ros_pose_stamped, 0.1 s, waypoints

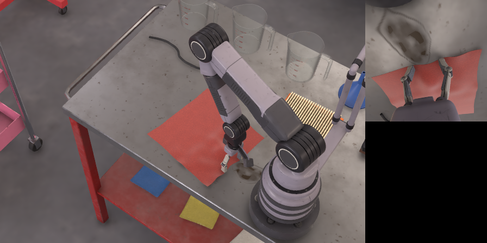R 209 -39 14, -1 0 -100, 21 98 0, 57. Camera -248 838 1656, 34 -46 -82, -81 -59 -1
pose: {position: {x: 0.2092, y: -0.0388, z: 0.0140}, orientation: {x: -0.105, y: -0.994, z: -0.002, w: 0.005}}
gripper: {position: 0.0567}

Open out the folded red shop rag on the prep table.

pose: {position: {x: 0.2086, y: -0.0389, z: 0.0082}, orientation: {x: -0.104, y: -0.995, z: 0.000, w: 0.002}}
gripper: {position: 0.0698}
